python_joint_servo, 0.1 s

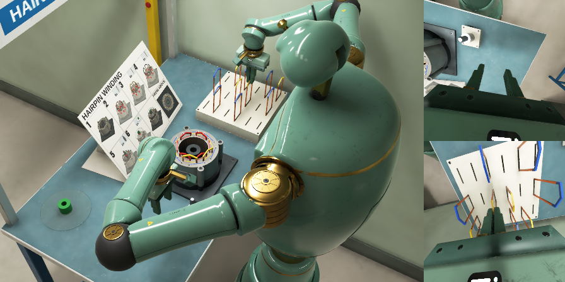R joints 82 78 -102 106 -123 84 -84, 371 -432 169, 0 -1 -100, 100 0 0, 2. L joints 86 54 -98 130 110 -99 107, 329 207 221, -1 0 -100, 0 100 0, 44. Torso joints 497. Base. Camera -148 823 1334, 31 -59 -74, -87 -49 2
right.servo_j([1.435, 1.362, -1.774, 1.857, -2.141, 1.461, -1.469])
right.gripper.move(0.002)
left.servo_j([1.504, 0.945, -1.717, 2.264, 1.918, -1.724, 1.863])
left.gripper.move(0.044)
torso.move(0.497)
base.move(0.000, 0.000, 0.000)

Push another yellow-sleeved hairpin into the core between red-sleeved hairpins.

right.servo_j([1.527, 1.400, -1.727, 1.909, -2.152, 1.626, -1.548])
right.gripper.move(0.000)
